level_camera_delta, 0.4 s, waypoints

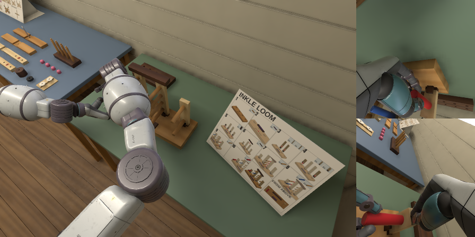R -292 710 754, 18 94 29, -47 -17 86, 0, tips 17 53 152, 25 63 155, 9 56 78. L -344 761 679, 53 2 85, -49 -81 32, 14, tips 25 -41 153, 33 -76 155, 8 -74 154. Base. Camera 1637, -2 81 59, 100 3 0

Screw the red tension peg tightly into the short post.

R503520503498500500500t508525490i505473487m500500500 L501503503504499507486t494479492i499512496m500508496 B500500500
